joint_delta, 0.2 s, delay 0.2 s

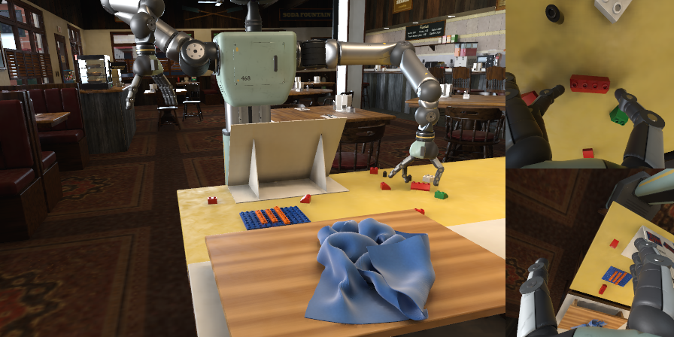R joints 26 131 -9 142 -70 38 17, 279 -401 350, 0 0 -100, -49 87 0, 126, tips 0 -75 145, 23 74 147, 0 74 147, -23 74 147. L joints 96 77 -124 95 -62 -1 -24, 420 519 35, 0 -1 -100, 66 75 0, 78, tips 0 49 145, 23 -103 129, 0 -47 146, -23 -102 129. Torso joints 732. Base. Camera 1552 -350 450, -94 21 -26, 22 97 -3

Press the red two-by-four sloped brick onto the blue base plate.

L480491496491522495500501t500499500i500500500m500500500r500500500 B500500500
